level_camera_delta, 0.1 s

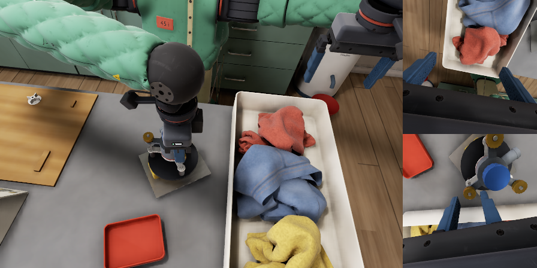R -30 459 282, 0 100 1, -4 -1 100, 36. L 287 338 379, 0 100 0, -99 0 11, 110. Base. Camera 1470, 3 82 57, 100 -3 0

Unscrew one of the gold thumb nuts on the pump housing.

R500520499500500500500 L500500500 B500500500
